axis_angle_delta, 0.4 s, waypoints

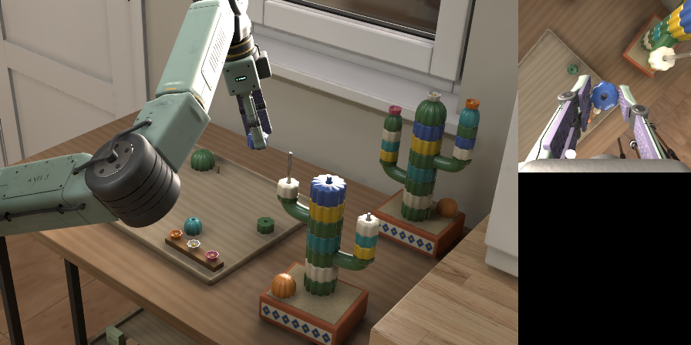R 660 -245 286, 17 -19 -97, -74 -67 0, 34. Base. Camera -208 -955 860, 67 54 -50, 64 -77 3

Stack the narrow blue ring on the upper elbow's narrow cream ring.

position: -2.7 -10.2 5.7; rotation: -0.15 0.07 0.99 2.6; gripper: 2.8
